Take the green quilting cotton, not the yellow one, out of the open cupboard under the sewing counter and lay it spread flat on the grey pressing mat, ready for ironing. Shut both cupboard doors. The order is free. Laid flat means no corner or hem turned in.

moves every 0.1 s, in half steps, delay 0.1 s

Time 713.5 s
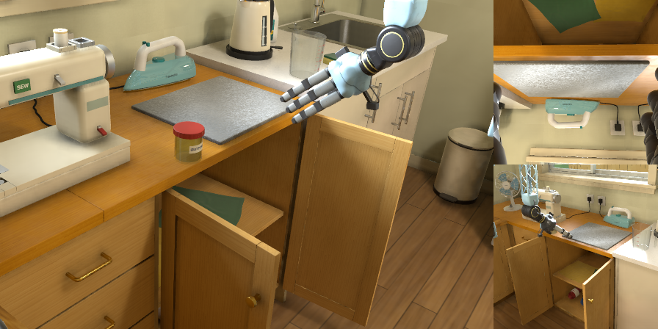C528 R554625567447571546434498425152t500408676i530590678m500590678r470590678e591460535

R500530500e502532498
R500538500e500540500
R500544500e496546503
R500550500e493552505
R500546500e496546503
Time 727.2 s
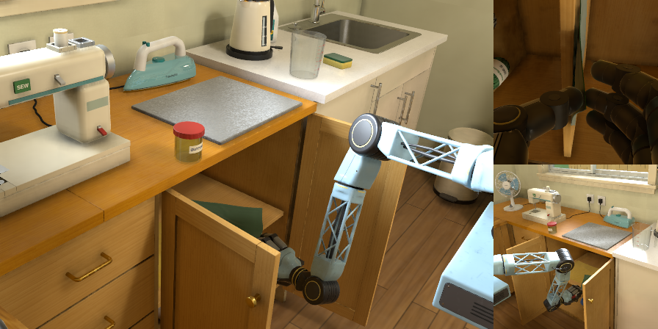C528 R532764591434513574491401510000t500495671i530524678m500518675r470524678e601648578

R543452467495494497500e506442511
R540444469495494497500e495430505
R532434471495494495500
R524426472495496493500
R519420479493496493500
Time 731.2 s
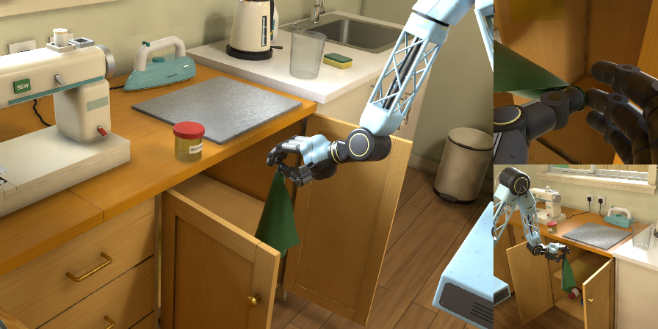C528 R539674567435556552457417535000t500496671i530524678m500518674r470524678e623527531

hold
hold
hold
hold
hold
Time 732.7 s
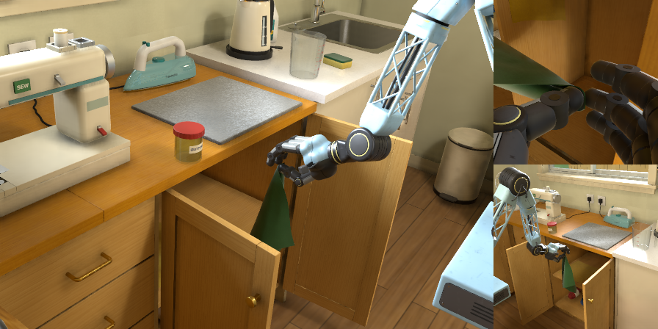C528 R539674567435555552457417535000t500496671i530524678m500518674r470524678e623527531

hold
hold
hold
hold
hold
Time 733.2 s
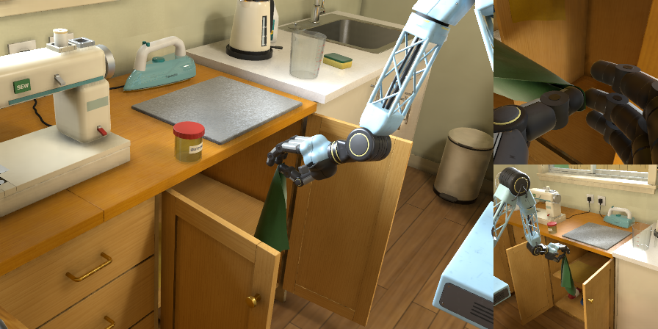C528 R539674567435555552457417535000t500496671i530524678m500518674r470524678e623527531

hold
hold
hold
hold
hold
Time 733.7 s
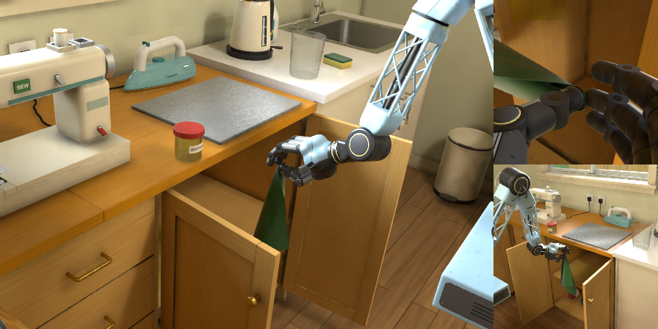C528 R539674567435555552457417535000t500496671i530524678m500518674r470524678e623527531

hold
hold
hold
hold
hold
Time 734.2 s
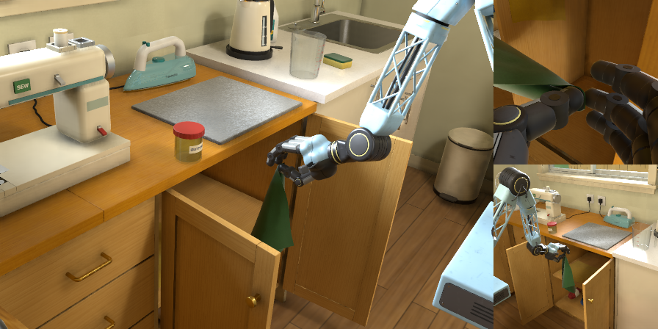C528 R539674567435555552457417535000t500496671i530524678m500518674r470524678e623527531

hold
hold
hold
hold
hold
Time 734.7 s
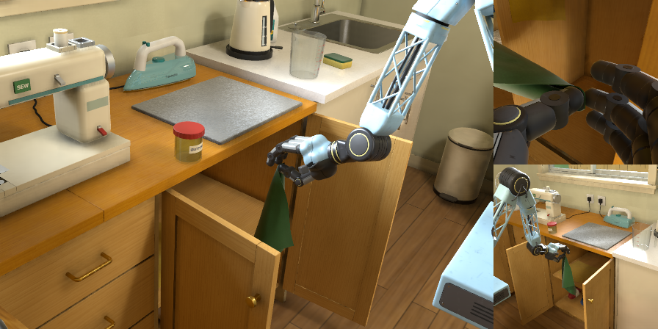C528 R539674567435555552457417535000t500496671i530524678m500518674r470524678e623527531

hold
hold
hold
hold
hold
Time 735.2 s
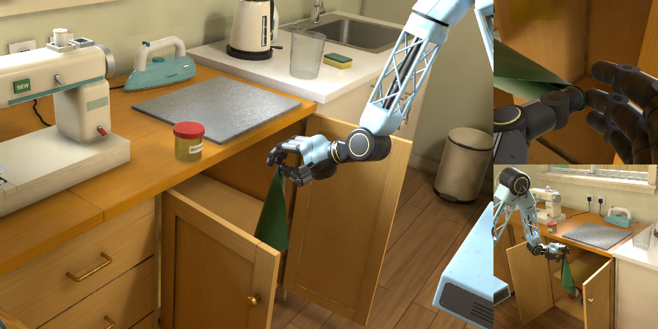C528 R539674567435555552457417535000t500496671i530524678m500518674r470524678e623527531

hold
hold
hold
hold
hold
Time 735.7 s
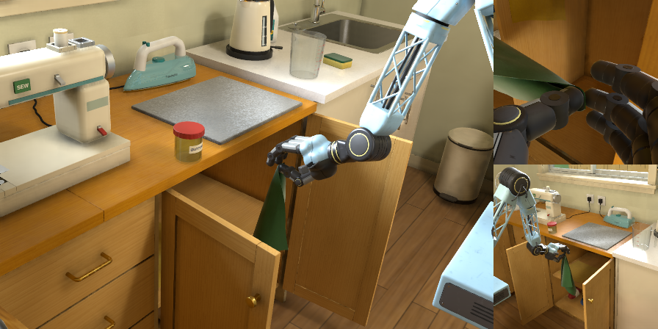C528 R539674567435555552457417535000t500496671i530524678m500518674r470524678e623527531

hold
hold
hold
hold
hold
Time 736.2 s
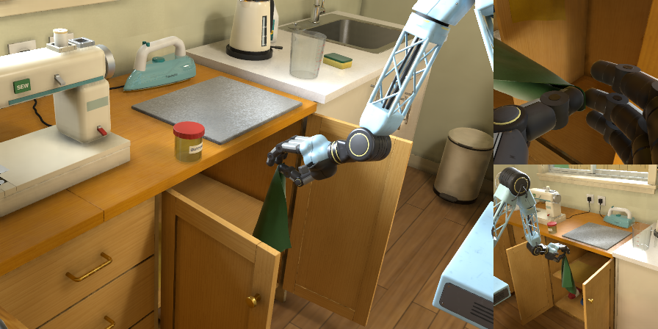C528 R539674567435555552457417535000t500496671i530524678m500518674r470524678e623527531

hold
hold
hold
hold
hold
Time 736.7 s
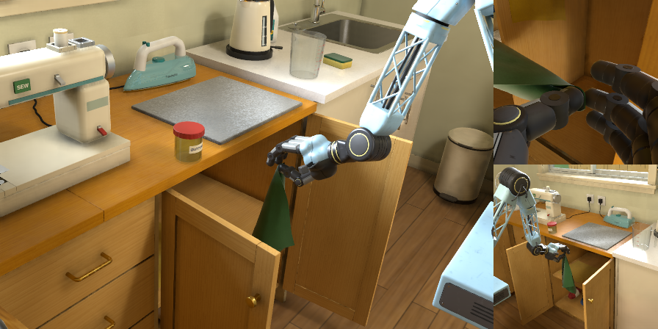C528 R539674567435555552457417535000t500496671i530524678m500518674r470524678e623527531

hold
hold
hold
hold
R498500502e487494484
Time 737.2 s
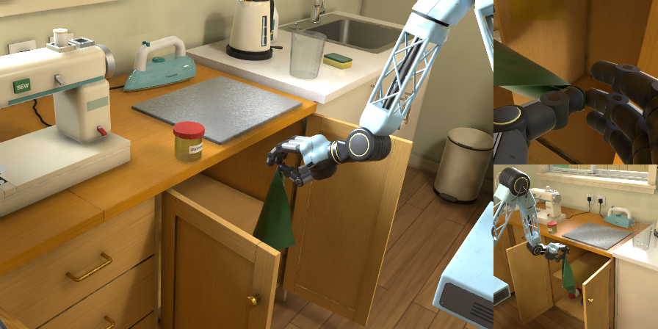C528 R539674567435555552457417535000t500496671i530524678m500518674r470524678e623527531

Re477492471
Re477492471
Re479492473
Re479492473
R500500498e477492473
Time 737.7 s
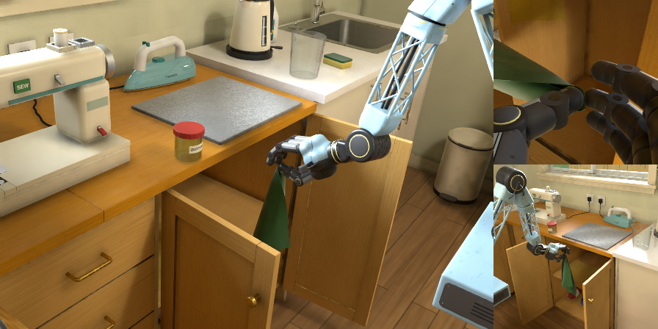C528 R539674567435556552457417535000t500496671i530524678m500518674r470524678e617525524

Re480494475
Re480494475
Re479496473
R500498500e479496473
Re480496475
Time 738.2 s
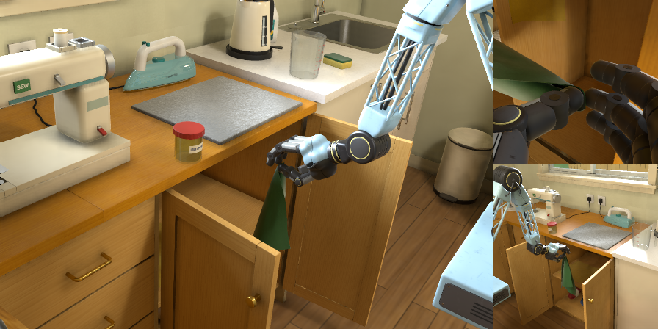C528 R539674567435556552457417535000t500496671i530524678m500518674r470524678e611524517

Re480498475
Re480498475
Re480498475
Re480500475
Re480500475
